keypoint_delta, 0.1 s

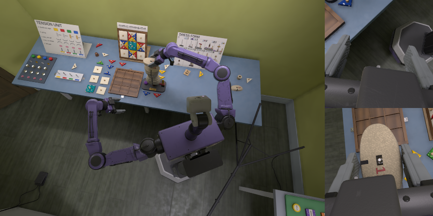R -86 970 737, -70 70 12, 18 0 98, 68. L -307 1083 439, 64 71 30, 42 0 -91, 89. Base. Camera 1331, -1 93 36, 100 1 0

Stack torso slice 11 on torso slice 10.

R501529501501499510498499491 L500500500 B500500500
